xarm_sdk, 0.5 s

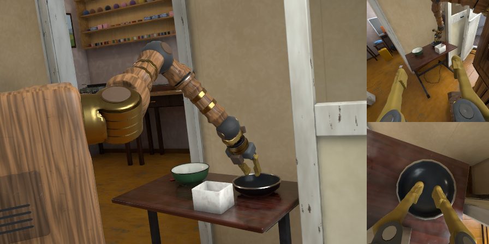R 347 -687 660, 34 -47 -81, -81 -59 0, 22. L 338 62 900, 15 -96 -22, -99 -16 3, 100. Camera -825 -139 1045, 95 -27 -15, -29 -95 -12
right.set_servo_cartesian([347.3, -686.8, 660.5, 179.8, -35.7, -53.6])
right.set_gripper_position(187)
left.set_servo_cartesian([337.8, 62.0, 899.6, 172.2, -77.1, -73.4])
left.set_gripper_position(850)

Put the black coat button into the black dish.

right.set_servo_cartesian([313.4, -640.5, 748.2, 179.9, -35.2, -53.7])
right.set_gripper_position(631)
left.set_servo_cartesian([337.6, 62.3, 899.6, 172.4, -77.1, -73.5])
